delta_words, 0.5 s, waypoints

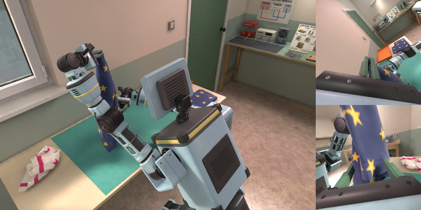R -285 834 1117, -26 -3 -96, -97 0 26, 85. L -292 413 1025, 43 17 89, 43 83 -36, 5. Base. Camera 1091, -1 58 81, 100 2 0

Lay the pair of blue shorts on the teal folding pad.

R right 0 close 14 L right 0 tipaway 0 close 5 B500500500
